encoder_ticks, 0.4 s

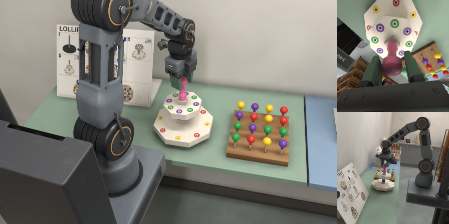R joints 13 8 122 0 50 -81, 410 -84 226, -1 0 -100, 93 -37 0, 44. Torso joints 536. Base. Camera -426 -391 894, 68 30 -67, 35 -94 -6
2201,2142,3437,2043,2616,1124,44,536,0,0,2048

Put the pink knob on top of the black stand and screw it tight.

2203,2143,3437,2047,2616,517,44,536,0,0,2048
